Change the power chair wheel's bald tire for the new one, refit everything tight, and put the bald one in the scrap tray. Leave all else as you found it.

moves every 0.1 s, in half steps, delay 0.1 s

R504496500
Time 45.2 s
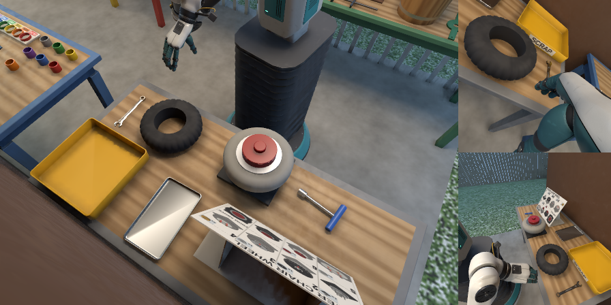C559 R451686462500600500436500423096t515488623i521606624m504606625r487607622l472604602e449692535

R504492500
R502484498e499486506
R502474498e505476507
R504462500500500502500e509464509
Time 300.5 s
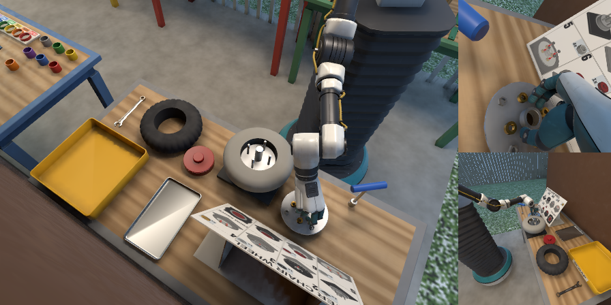C559 R554706322500600500522500402039t515520625i524574625m506574626r490540565l479539557e572643419

Rl500500502
hold
hold
R502468502l501500501
R502436502
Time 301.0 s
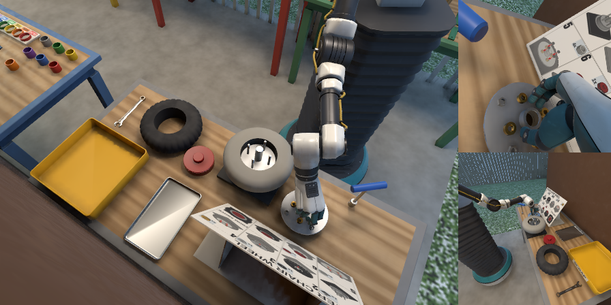C559 R554704322500600500522500402039t515520624i524574625m506574626r490540566l478539559e572644420

R500408500
R500394502500502500500
R498394518500516500500
R494410538498530502500
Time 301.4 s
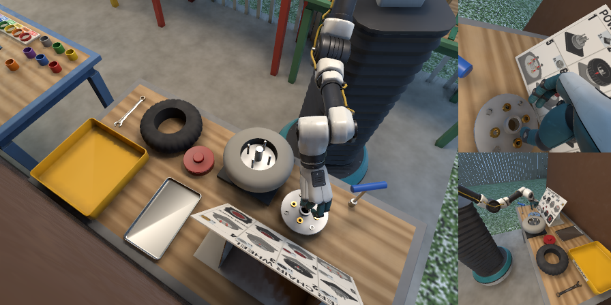C559 R554681324500600499514499401039t515520624i524574625m506574626r490540566l479539559e570645423

R488442553496546504500
R483470559496558504500
R481490562496564504500
R481500562496564504500
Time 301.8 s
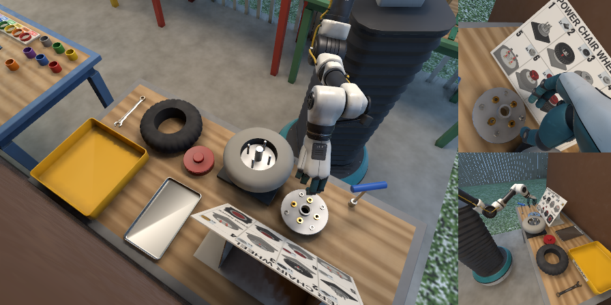C559 R550675335497600496478495403039t515520624i524574625m506574626r490540566l479539559e573654434

R483502561496564504500
R485500561495564506500
R483502564495564506500
R482502568495566506500
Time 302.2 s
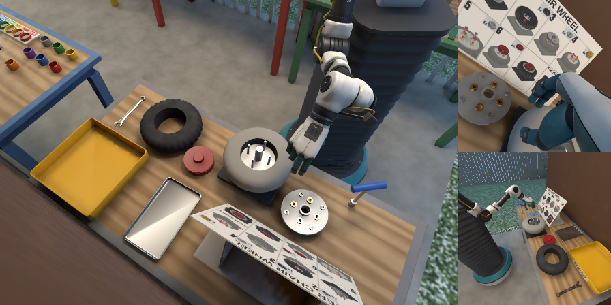C559 R546676348492600495436491424039t515520624i524574625m506574626r490540566l479539559e580659443

R483500566495564506500
R481500566495564506500
R479504566496564504500
R479508562496560504500
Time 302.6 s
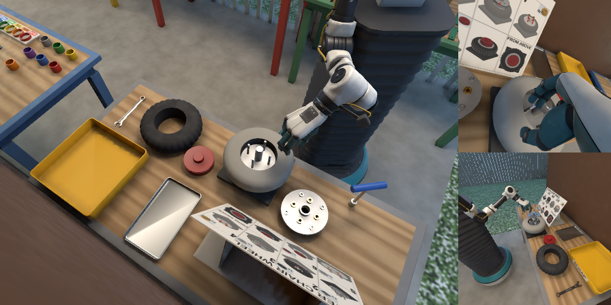C559 R540677364486599495406486468039t515520624i524574625m506574626r490540566l479539559e584661448

R488506539498538504500
hold
hold
hold
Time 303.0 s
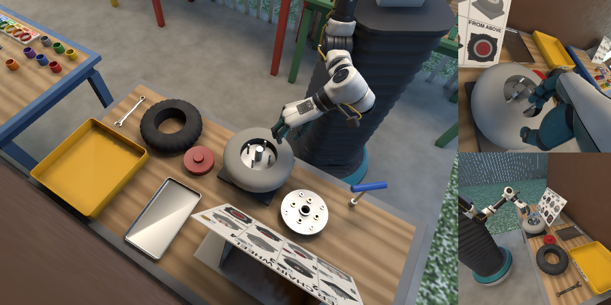C559 R539677367485599496404484478039t515520624i524574625m506574626r490540566l479539559e584661448

hold
R502512504t500494500i500506500m500505500
R501526506t500482500i500518500m500517500
R502532504t500481500i500518500m500518499
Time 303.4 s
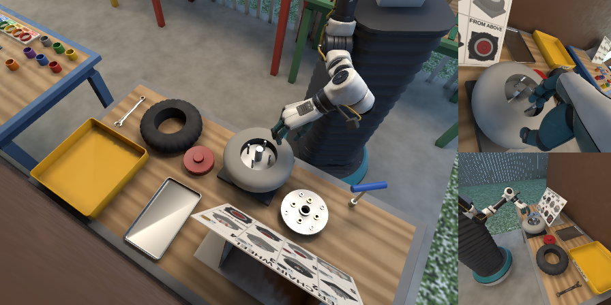C559 R539681368485599497404484478059t515510625i524585626m506584626r490540566l479539559e584662450

R502530498
R504526498
R504520500
R506532501i500501500
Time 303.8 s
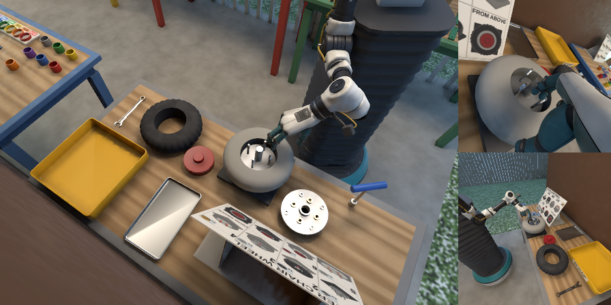C559 R539687367485599497404484478077t515500624i524593625m506593625r490540566l479539559e585662451

R506548501
R504552500
R502544500
R502524500
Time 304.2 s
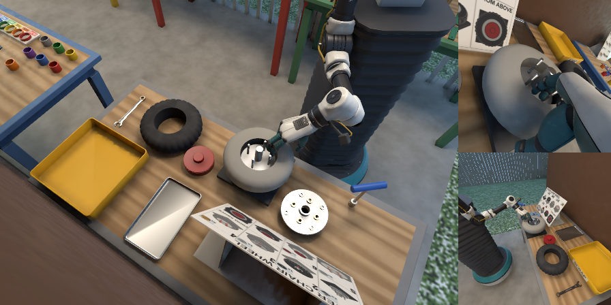C559 R539698367485599497404484478078t515500624i524593625m506593625r490540566l479539559e585663453

hold
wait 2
Rt500505500i500495500m500495500
hold
Rt500505500m500495500
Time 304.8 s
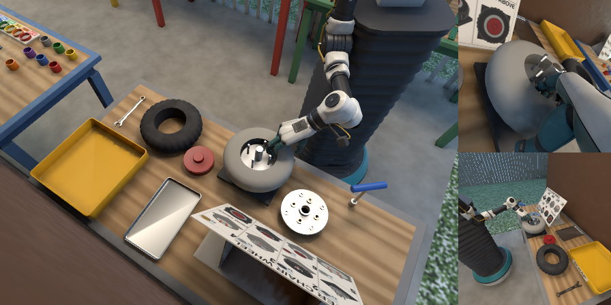C559 R539699367485599497404484478073t515502624i524591625m506591625r490540566l479539559e585663453

Rt500505500i500495500m500495500
Rt500505500m500495500
Rt500505500i500495500m500495500
Rt500504500i500495500m500495500
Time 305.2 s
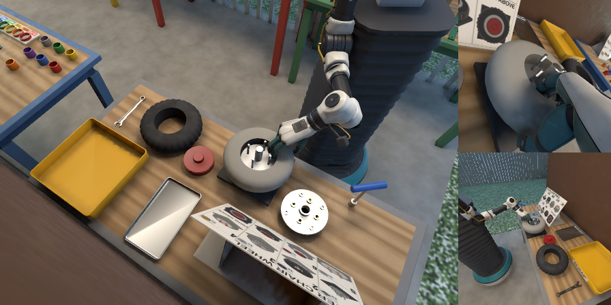C559 R539698367485599497404484478059t515509624i524584625m506583625r490540566l479539559e585663453

Rt500504500i500495500m500495500
Rt500504500i500495500m500495500
R502498500t500504500i500501500m500501500
Rt500499500i500501500
Rt500512499i500494499m500494499r500501499l500500499
Rt502526495i499486498m500486497r500500497l500500497
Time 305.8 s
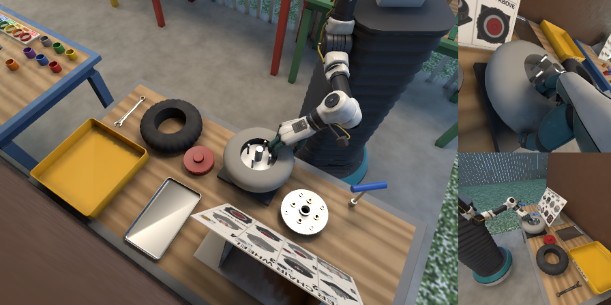C559 R539699367485599497404484478052t515514624i524581625m506581625r490540565l479539559e585663453

Rt503536491i499481497m500481496
Rr500500497
Rt502535490i499480497m499481495r500500497l501501498
Rr500500497l501501498
Rt502535490r500500497l501501498
Rr500500497l500500498
hold
Rm500481495r500501497l500500498
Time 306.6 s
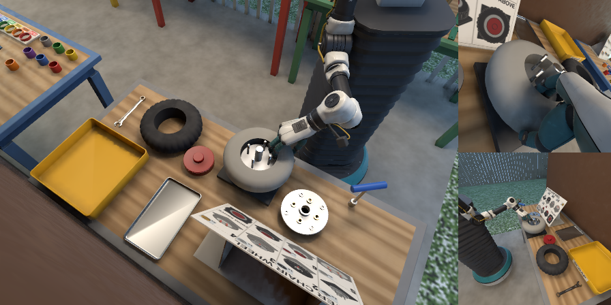C559 R539699367485599497404485478049t516515624i524580625m506580625r491540558l479540553e585663453

hold
hold
R502486502r499501499l500501499
R500474502
R500460500497500506500
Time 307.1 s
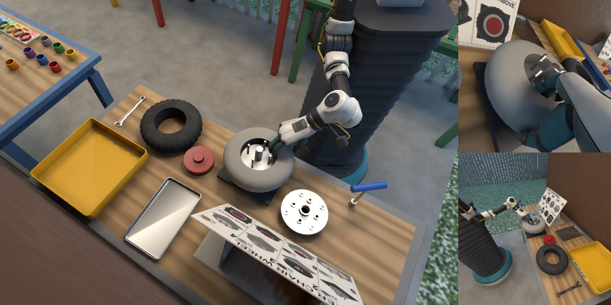C559 R539697367485599497404485478049t515515624i524580626m507580625r490541557l479541552e585663453

R500452500497500510500r500502499l500501499
R502448500496500514500
R504438500496500516500
R504432502
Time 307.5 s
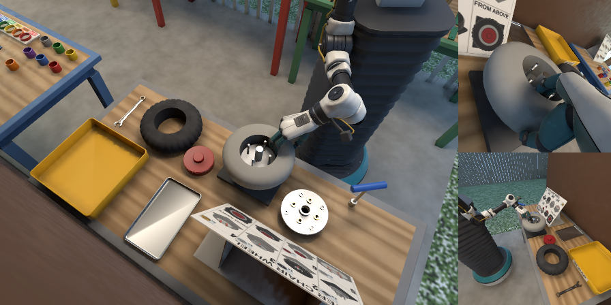C559 R539687367480598496404480479050t514515624i524580626m507580626r490543556l478542551e586662452

R502428504
R502426504t505536490m498480493
R502424502
R502424502
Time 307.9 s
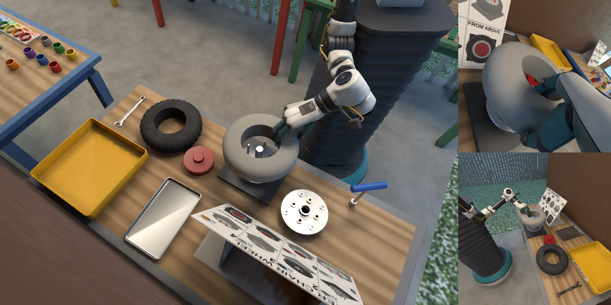C559 R539675368480598496404480479050t514515624i524580626m506580626r490543556l478542551e586661449

R500428502
R500452502
hold
hold
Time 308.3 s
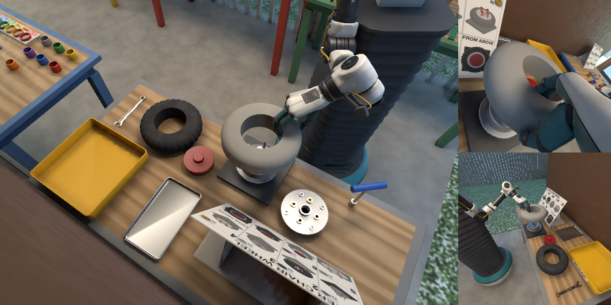C559 R539666367480598496404480479050t514515624i524580626m506580626r490543556l478542551e586660445

Rt506536490
R504490502497500508500
R504490502497500510500
R481490508
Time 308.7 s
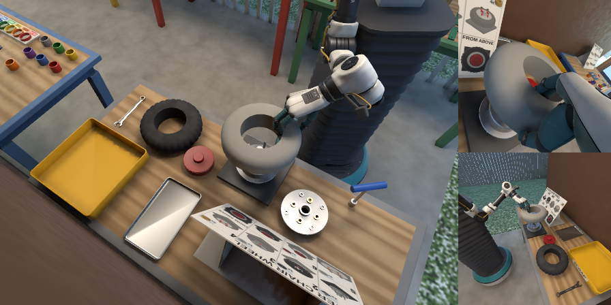C559 R539666367479598495405478479050t517515624i524580626m506580626r490543556l478542551e586660446

R442490516499496508500
R413488521499494506500
R405488520499494506500
R410488516497496506500
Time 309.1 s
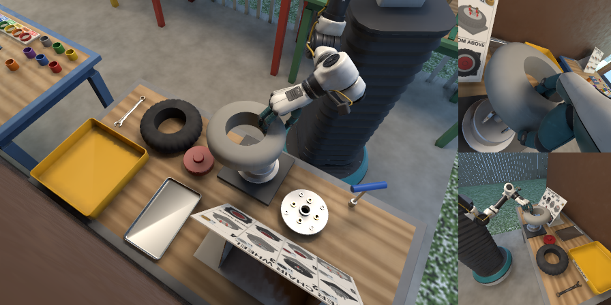C559 R522667371479598495406478475050t517515624i524580626m506579626r490543556l478542551e567659451

R416486515497494506500t502536490
R418486517499494506500
R416486517499494508500
R412488516499496508500
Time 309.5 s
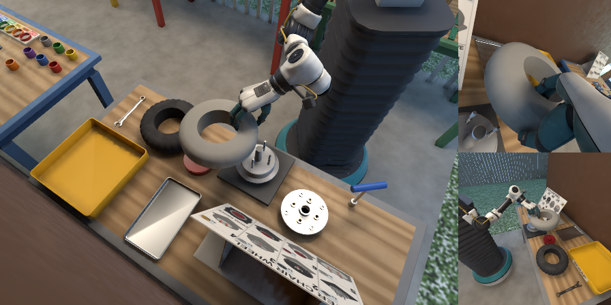C559 R503666373479598495407478471050t516515624i524580626m506579626r490543556l478542551e546652459

R410488516497496506500
R410488516497494506500
R413490519499494508500
R417490521499494508500
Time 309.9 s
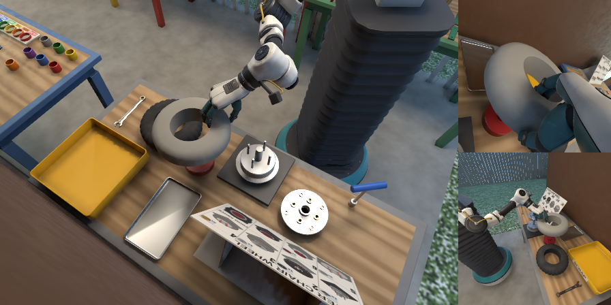C559 R483667376479598494408479467050t516515624i524580626m506580626r490543556l478542551e528639467

R417488519497494506500
R413486519497494506500
R407486520
R407486522497496508500t502536490
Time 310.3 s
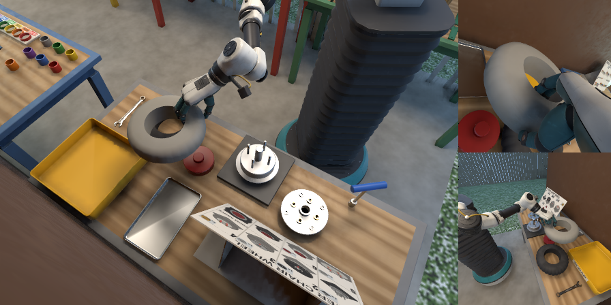C559 R461667381480598493409479463050t516514624i524580626m506579626r490543556l478542551e517624472

R409484520497494508500
R432484517
R469486509
R498488504
